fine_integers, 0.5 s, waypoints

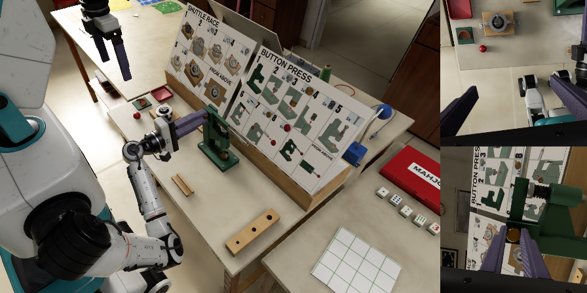R 533 -3 192, 100 -7 0, 0 -1 -100, 24. L 379 225 343, 0 0 -100, 0 -100 0, 128. Base. Camera 107 -556 833, 44 49 -75, 74 -67 0
53285,-316,19203,-11874,12556,-12701,2356,37854,22495,34331,31411,20,11,12800,0,0,0

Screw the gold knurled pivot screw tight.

53264,-325,19211,-11768,12604,-12626,3756,37864,22495,34323,31412,20,11,12800,6,-1,-1
